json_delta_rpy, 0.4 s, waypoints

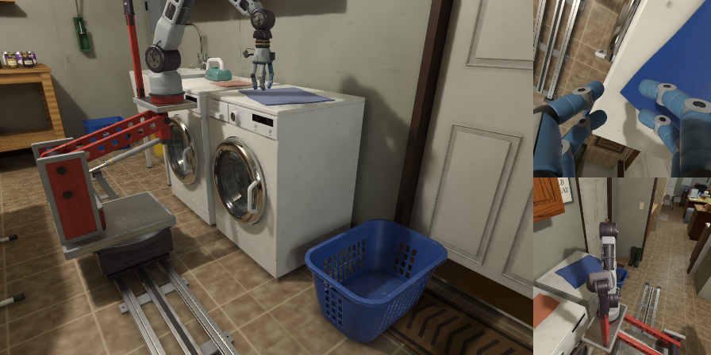R 530 -490 933, -1 1 -100, 89 46 0, 36, tips 18 -26 147, 18 26 146, -18 26 146, -18 -26 146. Base. Camera -329 -1639 1122, 56 73 -39, 79 -61 0

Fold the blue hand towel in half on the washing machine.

{"arm": {"position": {"x": 37.0, "y": -11.4, "z": -35.4}, "rotation": {"roll": -0.4, "pitch": -0.8, "yaw": 44.1}, "grip": 0.28, "thumb": {"thumb_x": 0.0, "thumb_y": 0.5, "thumb_z": 0.5}, "index": {"index_x": 0.0, "index_y": 0.1, "index_z": -0.3}, "middle": {"middle_x": 0.0, "middle_y": 0.0, "middle_z": -0.3}, "ring": {"ring_x": 0.0, "ring_y": 0.0, "ring_z": -0.3}}}
